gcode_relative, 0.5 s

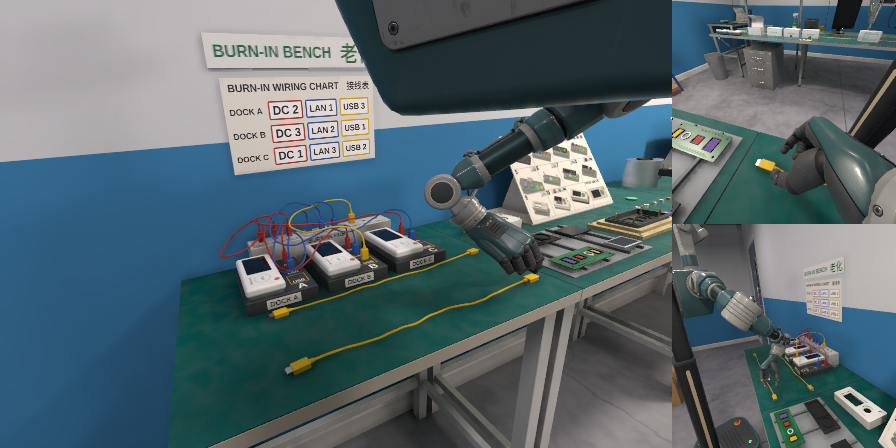R 161 -449 46, -19 -54 -82, -94 33 -1, 14, tips 15 26 125, 15 68 125, 6 43 74, -10 40 66, -21 39 59. Base. Camera -6 211 345, 70 -64 -31, -69 -72 -7

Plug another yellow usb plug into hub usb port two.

G91 G1 X-5.3 Y-18.2 Z-30.3 A-0.2 B0.4 C-0.5 S13.9
